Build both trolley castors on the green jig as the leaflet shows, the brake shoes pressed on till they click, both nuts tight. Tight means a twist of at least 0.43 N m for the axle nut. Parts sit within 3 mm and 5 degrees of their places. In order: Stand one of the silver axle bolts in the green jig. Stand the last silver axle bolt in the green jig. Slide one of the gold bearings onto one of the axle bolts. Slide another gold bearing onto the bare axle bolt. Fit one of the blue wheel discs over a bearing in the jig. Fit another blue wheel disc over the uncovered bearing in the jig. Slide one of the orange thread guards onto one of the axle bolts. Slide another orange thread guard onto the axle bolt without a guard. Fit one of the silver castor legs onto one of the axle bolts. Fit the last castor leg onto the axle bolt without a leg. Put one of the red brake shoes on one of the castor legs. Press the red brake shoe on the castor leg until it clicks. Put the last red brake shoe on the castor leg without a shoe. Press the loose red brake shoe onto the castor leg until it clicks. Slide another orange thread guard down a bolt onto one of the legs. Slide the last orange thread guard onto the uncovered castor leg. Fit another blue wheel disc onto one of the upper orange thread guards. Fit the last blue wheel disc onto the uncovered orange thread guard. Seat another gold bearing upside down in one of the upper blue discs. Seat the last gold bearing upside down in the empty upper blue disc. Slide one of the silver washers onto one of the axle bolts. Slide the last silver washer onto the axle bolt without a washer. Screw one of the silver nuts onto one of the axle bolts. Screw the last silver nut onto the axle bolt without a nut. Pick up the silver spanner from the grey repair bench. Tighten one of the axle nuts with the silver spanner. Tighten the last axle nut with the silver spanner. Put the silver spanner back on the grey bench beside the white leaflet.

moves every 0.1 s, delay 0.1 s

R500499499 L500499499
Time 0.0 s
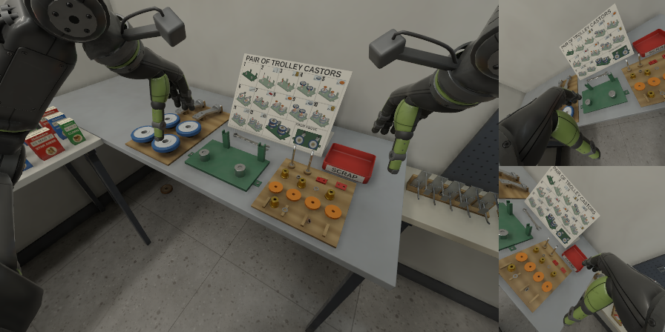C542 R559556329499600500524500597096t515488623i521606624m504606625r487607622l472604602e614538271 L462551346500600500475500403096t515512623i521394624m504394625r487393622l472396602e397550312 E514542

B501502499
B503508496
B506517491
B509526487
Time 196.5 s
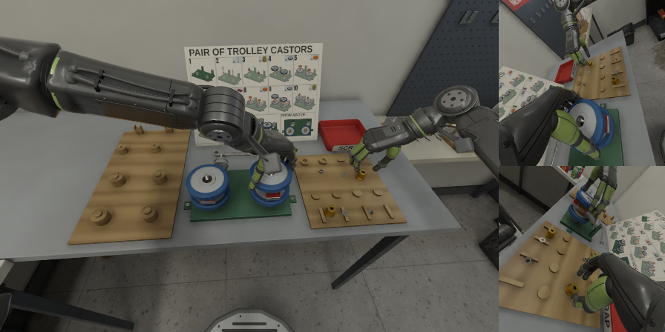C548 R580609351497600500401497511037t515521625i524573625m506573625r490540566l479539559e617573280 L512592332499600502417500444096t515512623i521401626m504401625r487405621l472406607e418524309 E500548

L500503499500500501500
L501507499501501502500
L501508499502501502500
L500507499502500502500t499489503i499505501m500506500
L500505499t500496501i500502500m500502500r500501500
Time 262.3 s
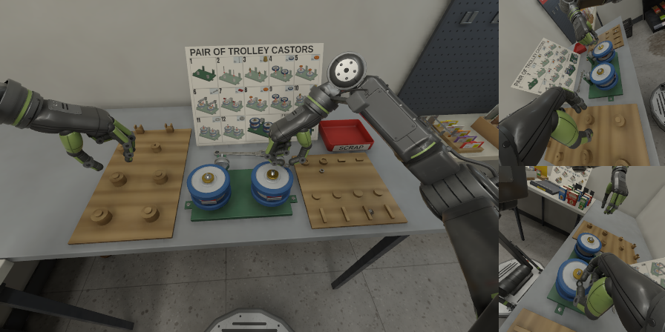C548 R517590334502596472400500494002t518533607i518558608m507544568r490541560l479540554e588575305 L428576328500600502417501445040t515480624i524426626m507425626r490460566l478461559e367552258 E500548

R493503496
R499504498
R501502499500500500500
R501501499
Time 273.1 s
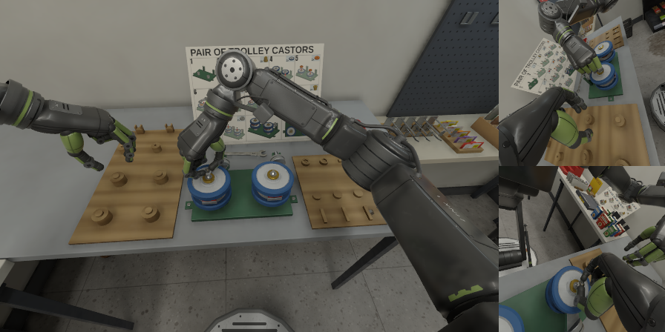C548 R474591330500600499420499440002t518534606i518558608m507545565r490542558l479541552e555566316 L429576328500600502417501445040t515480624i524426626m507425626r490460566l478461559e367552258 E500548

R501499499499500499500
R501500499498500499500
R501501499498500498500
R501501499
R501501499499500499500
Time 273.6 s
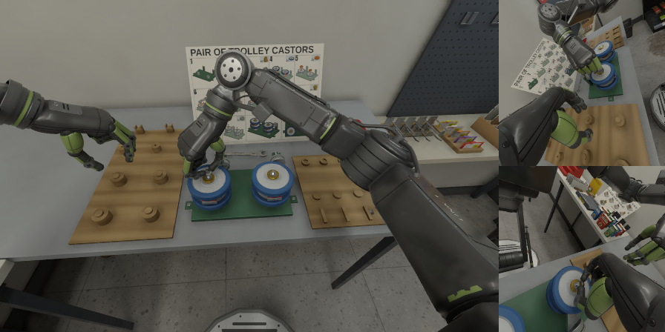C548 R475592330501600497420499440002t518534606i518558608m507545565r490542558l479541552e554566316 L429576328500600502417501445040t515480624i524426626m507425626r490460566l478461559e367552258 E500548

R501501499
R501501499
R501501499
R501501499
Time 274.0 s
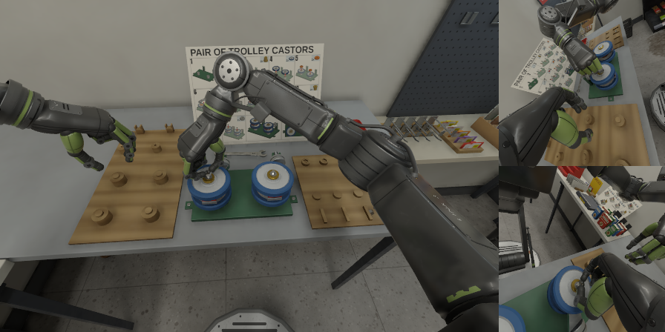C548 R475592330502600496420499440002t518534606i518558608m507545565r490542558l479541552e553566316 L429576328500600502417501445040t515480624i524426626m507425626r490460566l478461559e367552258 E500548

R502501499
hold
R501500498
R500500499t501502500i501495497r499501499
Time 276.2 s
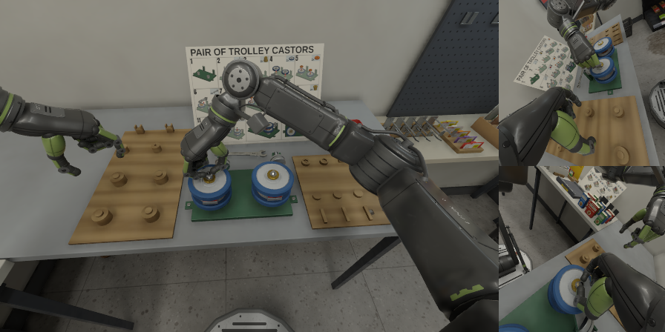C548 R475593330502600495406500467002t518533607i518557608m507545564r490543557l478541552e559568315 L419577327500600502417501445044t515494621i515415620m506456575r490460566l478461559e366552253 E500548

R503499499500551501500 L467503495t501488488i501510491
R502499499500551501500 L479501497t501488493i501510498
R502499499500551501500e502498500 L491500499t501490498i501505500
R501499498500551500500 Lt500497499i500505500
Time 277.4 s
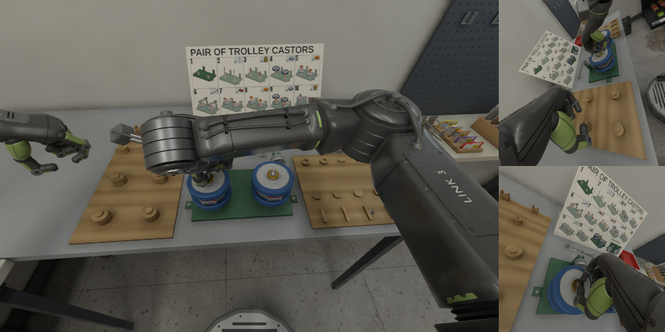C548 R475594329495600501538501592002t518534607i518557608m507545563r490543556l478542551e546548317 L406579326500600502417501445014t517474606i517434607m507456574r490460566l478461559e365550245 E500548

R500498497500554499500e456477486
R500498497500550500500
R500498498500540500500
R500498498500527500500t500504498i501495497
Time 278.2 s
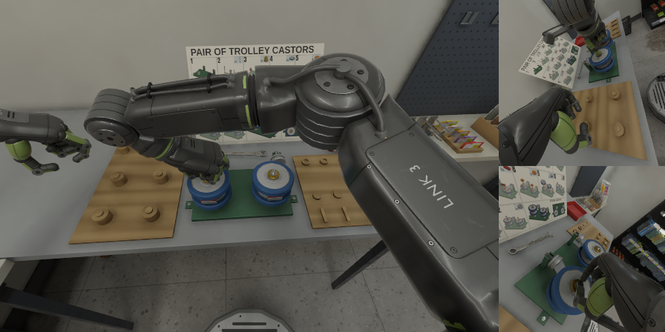C548 R475593329499600504597500524004t518533607i518558608m507545563r490543556l478542551e525534310 L407579326500600502417501445013t518473606i517433607m506456575r490460566l478461559e365550245 E500548

R501499499500500500500t500497500i499506500m500499505r500498504l500498503
R501499499m500500506r500499503l501498505
Rm500500506r500498506l501499503
Rm499500506l501498503
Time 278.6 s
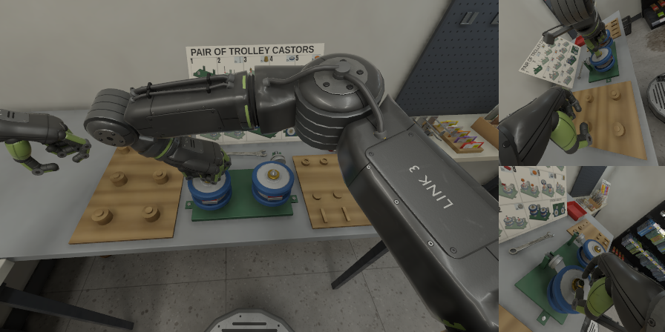C548 R475593329499600504597500524011t518529607i517565608m507544568r490541559l478540555e525534310 L407579326500600502417501445013t518473606i517433607m506456575r490460566l478461559e365550245 E500548

Rr500500504l501498503
Rt499500500m500500503r500500502
Rr500500502l500500502
Rr500500502
hold
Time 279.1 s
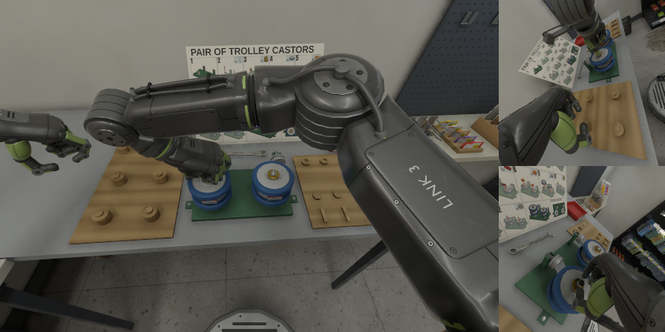C548 R475593329499600504597500524011t517529607i517565608m506544574r490540565l479538558e525534310 L407579326500600502417501445013t518473606i517433607m506456575r490460566l478461559e365550245 E500548

Rl500501501
hold
L502498499
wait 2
R503500500498488499500e503495500
R504501501496474499500
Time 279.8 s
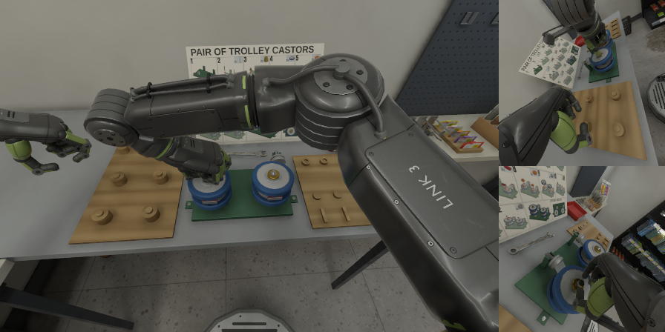C548 R475593329499600504596500526011t517529607i517565608m506544574r490540566l478539560e525534310 L407578326500600502417501445013t518473606i517433607m506456575r490460566l478461559e365550245 E500548

R504501501496459499500e522496507
R502500501499448499500e531497509
R501499500500443500500e539504511
R500498500500442500500
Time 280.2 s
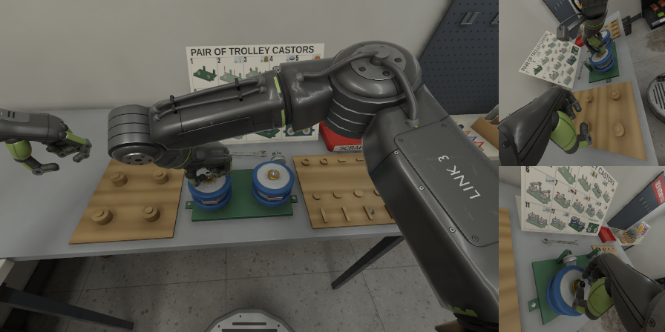C548 R476594330500600500560500580011t517529607i517565608m506544574r490540566l478539560e534531312 L407579326500600502417501445013t518473606i517433607m506456575r490460566l478461559e365550245 E500548

R500498500500442500500
R500498501500442500500
R500499500500442500500
R501499500500443500500e548509498
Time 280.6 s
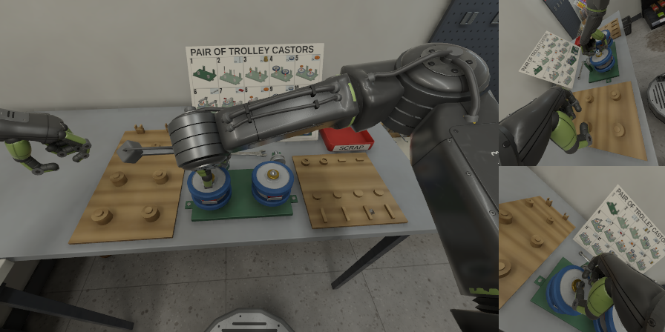C548 R476594330500600499477501597011t517529607i517565608m506544574r490540566l478539560e555533316 L407578326500600502417501445013t518473606i517433607m506456575r490460566l478461559e365550245 E500548

R501499500500449500500
R500499500499455501500
R499499500499458501500
R500499500499460501500
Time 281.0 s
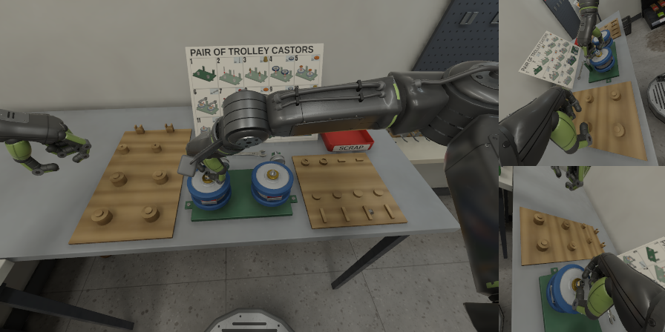C548 R475594330500600500417500556011t517529607i517565608m506544574r490540566l478539560e571537314 L406579326500600502417501445013t518473606i517433607m506456575r490460566l478461559e365550245 E500548

R500499500499461500500
R500499499499461500500e495516503
R500499498500460501500
R500499498500459501500
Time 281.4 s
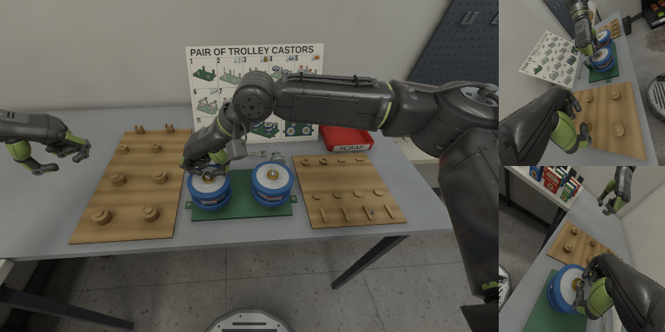C548 R475593330500600499400500502011t517529607i517565608m506544574r490540566l478539560e573544315 L406579326500600502417501445013t518473606i517433607m506456575r490460566l478461559e365550245 E500548

R500500498500457500500e472518506
R500500498500450500500
R500500497501444500500
R500500497501441500500e441496501
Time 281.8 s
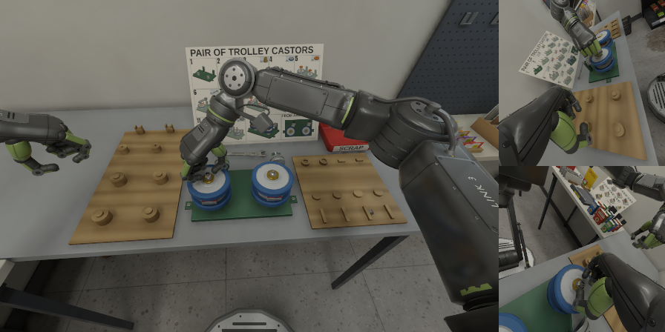C548 R474594330499600499422499437011t517529607i517565608m506544574r490540566l478539560e561552317 L406579325500600502417501445013t518473606i517433607m506456575r490460566l478461559e365550244 E500548

R501499497501441499500e437484495
R502498498501441499500e435483490
R502498498501444499500e442486485
R502499498501451499500e453480483
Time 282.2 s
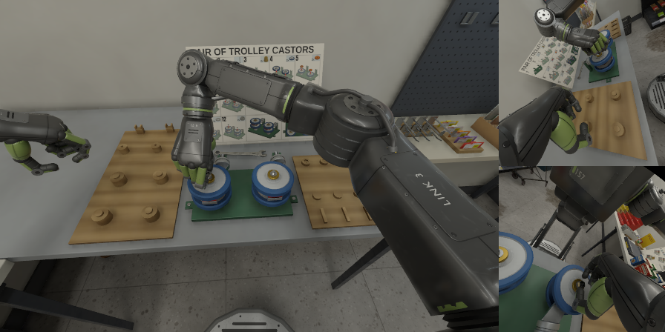C548 R475594329499600499498499400011t517529607i517565608m506544574r490540566l478539560e537549315 L407579325500600502417501445013t518473606i517433607m506456575r490460566l478461559e365550244 E500548

R503499498501457499500e459471483
R503498499501462499500e466469481
R504498499501467500500
R504499498501475500500t501505500i501495500
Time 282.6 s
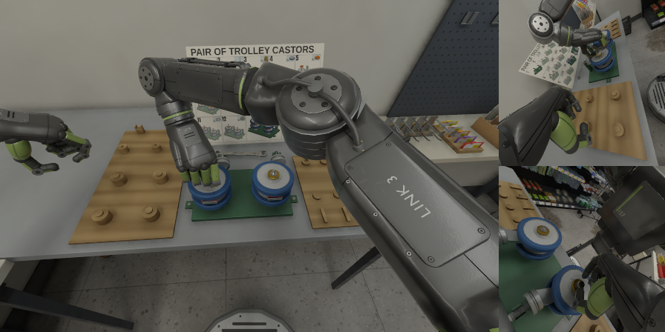C548 R475594329499600499556500417011t517529607i517565608m506544574r490540566l478539560e521538309 L407578325500600502417501445013t518473606i517433607m506456575r490460566l478461559e365550245 E500548

R504500499501487500500
Rt500503500i501495500
Rt499497500i500495500
R501499498i500495500
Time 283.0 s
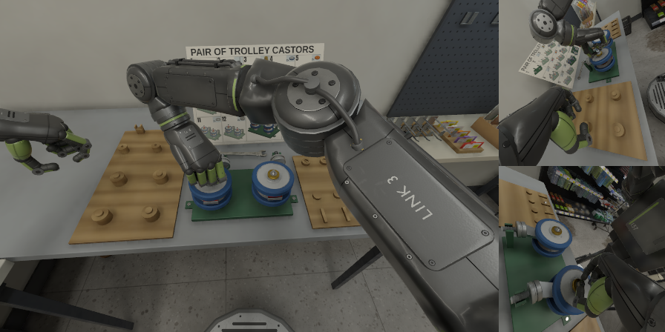C548 R476594329499600500570501428004t518533607i518560608m506544574r490540566l478539560e519535308 L407578326500600502417501445013t518473606i517433607m506456575r490460566l478461559e365550245 E500548

Rt500497500i500495500
Ri501495500
Rt500501499
Rt500504498i500498498r500500499
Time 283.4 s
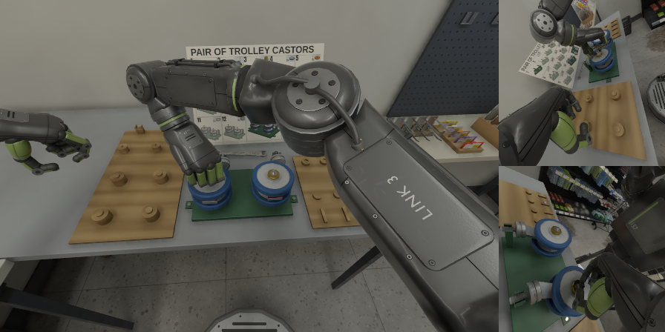C548 R476594328499600500570501428005t517529607i519554609m507544574r490540566l478539560e519535308 L407578326500600502417501445013t518473606i517433607m506456575r490460566l478461559e365550245 E500548

Rt501506498i501497497m500500497r500500497l501500498
Rt501506498i501495496
Rm500500497r500500497l501500497
Rm500500497r500500497
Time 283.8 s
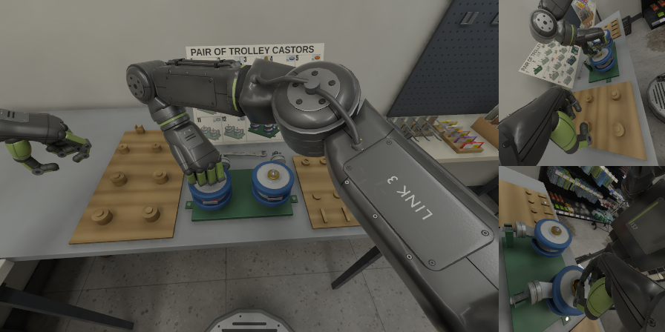C548 R476594329499600500570501428002t518533606i519556609m507544571r490540563l479539558e519535308 L407578326500600502417501445013t518473606i517433607m506456575r490460566l478461559e365550245 E500548

R500499499500506500500m500500497r500500497l501500498
R499498501500517500500m500500497r500500497l500500498
R499498501500531500500
R500499500499545500500m500500497r500501497l500500498e523517513
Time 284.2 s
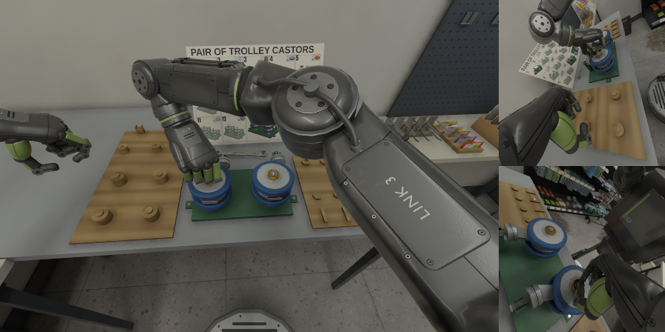C548 R475594329500600500556500417002t518533607i518557609m507544568r490540560l479539555e519537308 L407578326500600502417501445013t518473606i517433607m506456575r490460566l478461559e365550245 E500548

R501500500500553501500e539521520
R502500500500555501500t499502498m500500497r500501498l500501498
R502499500500555501500e557510514
R501499500500556501500
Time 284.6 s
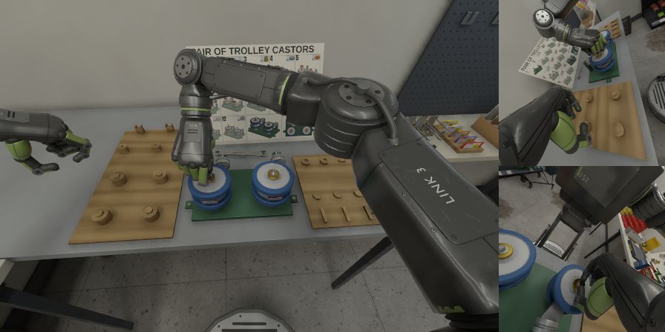C548 R475594329500600500482500402002t518534606i519556608m507544564r490541557l479540553e535543315 L407578325500600502417501445013t518473606i517433607m506456575r490460566l478461559e365550245 E500548

R501499500500556501500m500501499r499501499l500501499
R501498500500556501500
R501498500500554501500e547484495
R502498500500551501500
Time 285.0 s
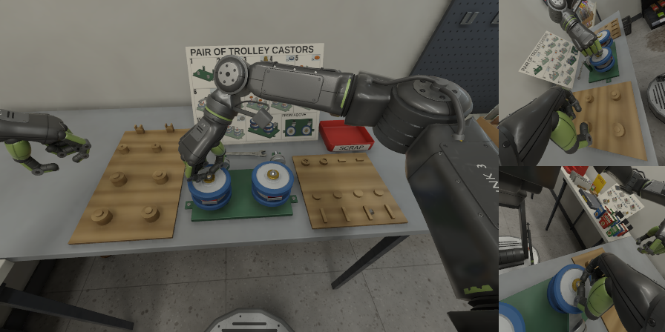C548 R475594330501600500416500446002t517533606i519556608m507545563r490542556l478541552e559543317 L407579325500600502417501445013t518473606i517433607m506456575r490460566l478461559e365550245 E500548

R502498500500547501500e524463489
R501498499501540502500
R501498499501535502500
R501497499500533501500e488450483
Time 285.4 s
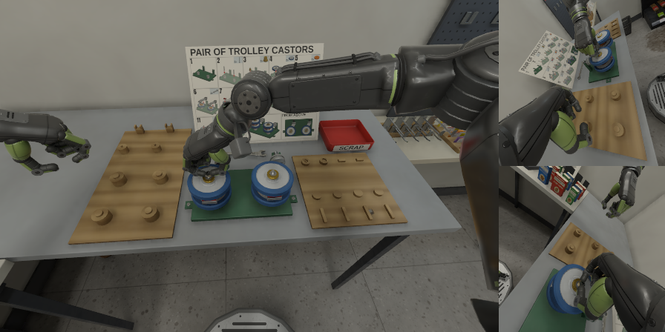C548 R475594330500600500400500509002t517534606i518556608m507545563r490542556l478541551e570529313 L406579325500600502417501445013t518473606i517433607m506456575r490460566l478461559e365550245 E500548

R502497500500530500500
R502498500501528500500e476458481
R502498499501528501500e482476488
R501498498500528501500e489494497
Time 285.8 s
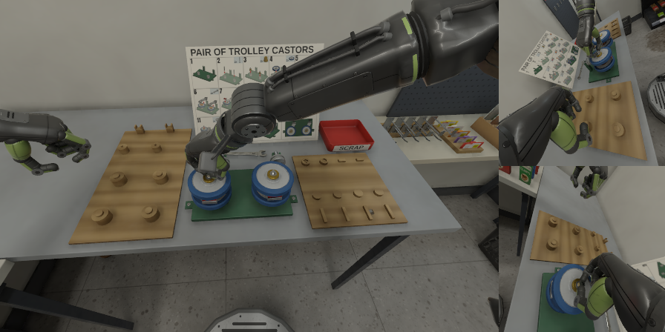C548 R475594330500600500413500550002t517534606i518556609m507545563r490542556l478541551e563509305 L406579326500600502417501445013t518473606i517433607m506456575r490460566l478461559e365550245 E500548

R501498499500533501500e493509506
R502498500500542501500i501492495r500501499e484512508
R501498499500548501500
R500498498501552500500e458503502
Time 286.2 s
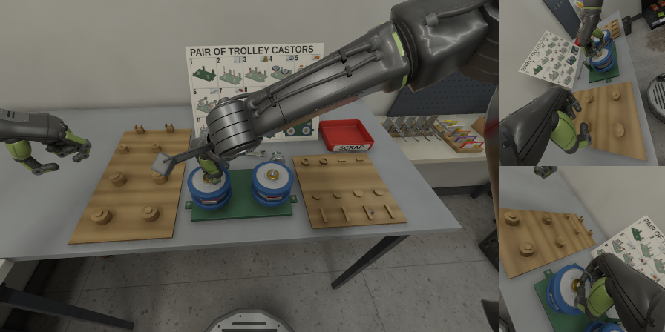C548 R476594330499600499452500588002t517533606i518556609m507545563r490543556l478541551e558510306 L407578326500600502417501445013t518473606i517433607m506456575r490460566l478461559e365550245 E500548

R500499497501555500500e460520509
R501499497500556500500e464540516
R503499497499556500500e465553517
R503499497499556500500e465554512
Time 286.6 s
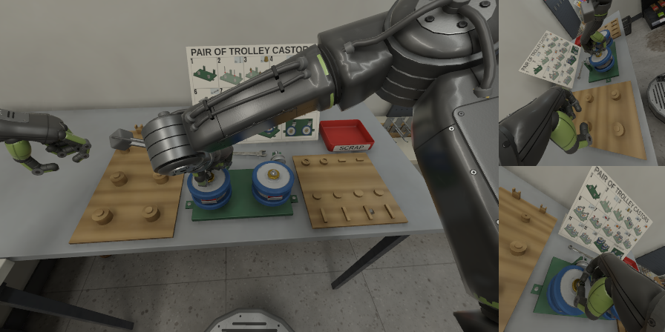C548 R476594330498600500530500595002t517533606i518556609m507545563r490543556l478541551e544518310 L407579326500600502417501445013t518473606i517433607m506456575r490460566l478461559e365550245 E500548

R502500496499556500500
R502500496499555499500e463520494
R501499496499551499500e467503489
R501499497500540500500e475497490
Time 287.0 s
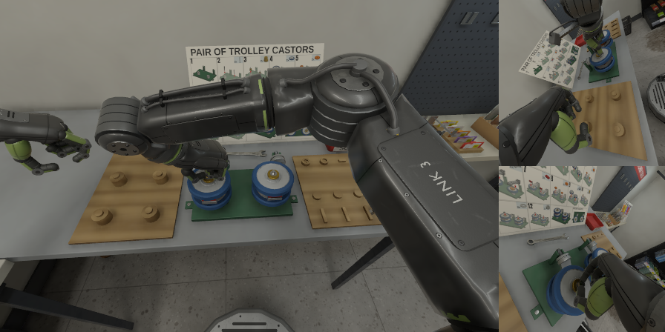C548 R476594329499600500590501543002t517533606i518556609m507545563r490543556l478541551e529534312 L407579325500600502417501445013t518473606i517433607m506456575r490460566l478461559e365550245 E500548

R501498498500527500500t500501500i501495497
R501498499500513500500t500501500i500499500
Rt500498500i500502500
R501499498t500496501i500504500
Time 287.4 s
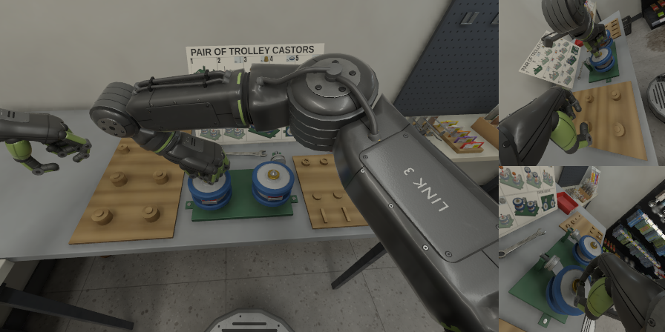C548 R476594329500600500599500510003t517533607i518557609m507545563r490543556l478541551e523534309 L407579326500600502417501445013t518473606i517433607m506456575r490460566l478461559e365550245 E500548

Rt500494499i499509499m500500502r500499501l500499501
Rt500494500i499508499m500499505r500499502l500499504
Rt500499500i499504499m500498507r500498506l500499503
Rt500502500m500499507r500499504l501499506
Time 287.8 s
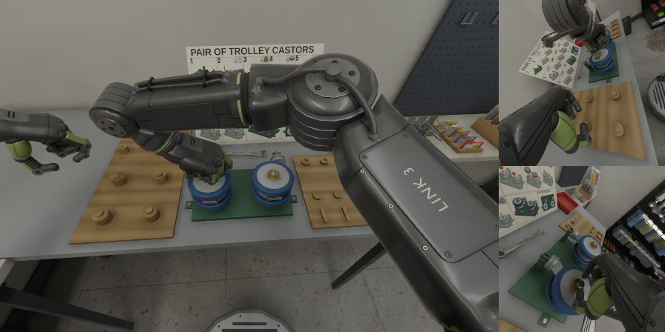C548 R476594329500600500599500511013t517526606i517566608m507544567r490542558l478540554e523534309 L407579326500600502417501445013t518473606i517433607m506456575r490460566l478461559e365550245 E500548

R502499499500496500500i500499500m500500505l501499504
R502499499500485500500m500500503r500500502l501499504
R502499499500470500500m500500502e512496504
R502499500500456500500r500500502
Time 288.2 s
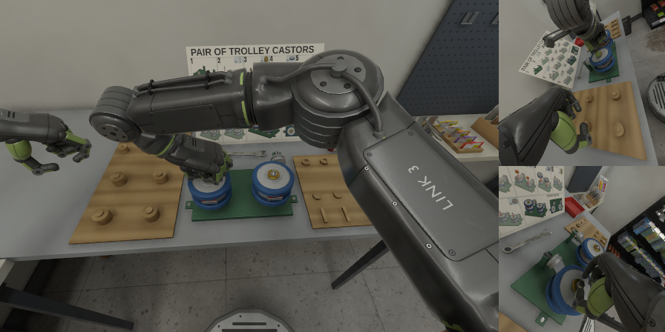C548 R476594329500600500596500526010t517529606i517565608m507543573r490541562l478539559e524533309 L407579326500600502417501445013t518473606i517433607m506456575r490460566l478461559e365550245 E500548

R501499501500446500500r500500502e531498510
R501498501500442500500r500500502e538504512
R501499500500442500500r500500502e542507511
R501499500500443500500r500500502e547510509
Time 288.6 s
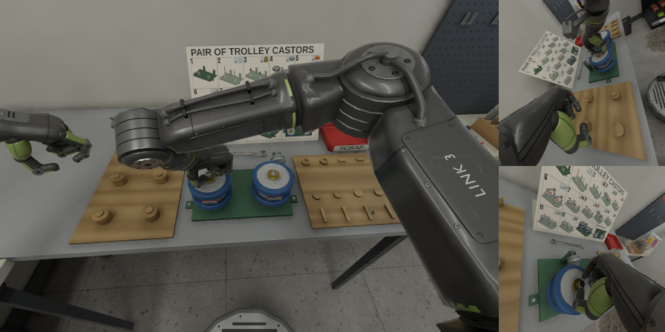C548 R476594330499600499548501588010t517529606i517565608m507543574r490541565l479539560e537532313 L407579326500600502417501445013t518473606i517433607m506456575r490460566l478461559e365550245 E500548

R500499500500442500500e551515507
R500498501500442500500
R501498501500444500500
R501499500500448500500
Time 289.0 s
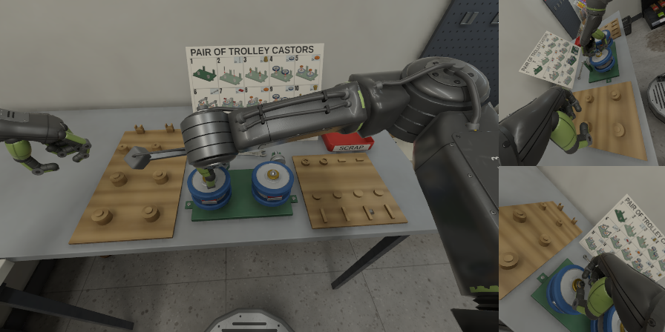C548 R475594330500600500464500593010t517529606i517565608m507543574r490540566l479539560e559537316 L407578326500600502417501445013t518473606i517433607m506456575r490460566l478461559e365550245 E500548

R500499500499452500500e531509496
R499499500499456501500
R500499500499458501500
R500499499499459501500
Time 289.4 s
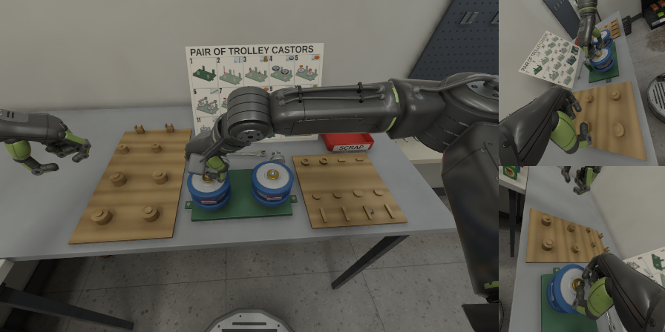C548 R475594330500600500412500548010t517529606i517565608m507543574r490540566l479539560e572541315 L406578326500600502417501445013t518473606i517433607m506456575r490460566l478461559e365550245 E500548

R500499499499459501500
R500499499499459500500e488516504 Le500500499
R500500498500457500500
R500500498500453500500
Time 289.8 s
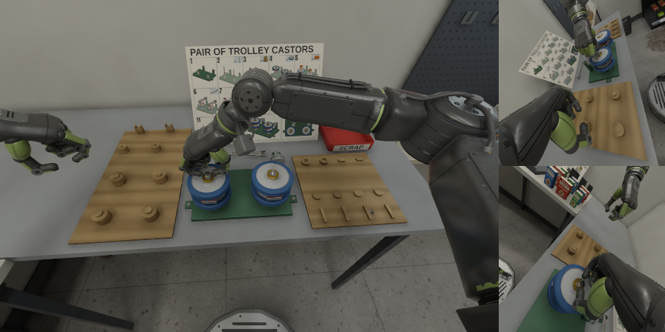C548 R475593330500600499401500489010t517529606i517565608m507543574r490540566l479539560e572548315 L406578326500600502417501445013t518473606i517433607m506456575r490460566l478461559e365550245 E500548

R500500498500448500500e459512505
R500499498501445501500
R500499497501442500500e442495500
R501500497500441499500e438479495 Le500501500
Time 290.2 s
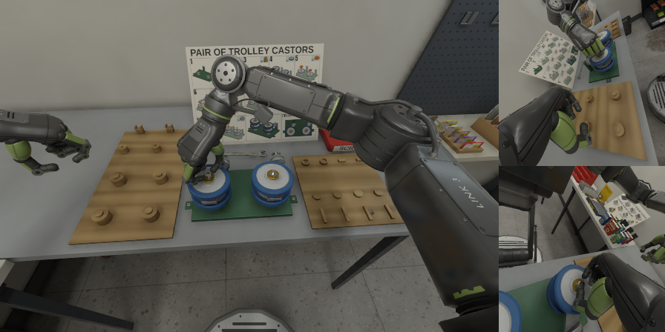C548 R474594330499600499437499423010t517529606i517565608m507543574r490540566l479539560e556554317 L406579325500600502417501445013t518473606i517433607m506456575r490460566l478461559e365550244 E500548

R502498498501442499500e438477490
R502497499501449500500
R502498498501455499500e455487485
R503499499501459499500e461474483
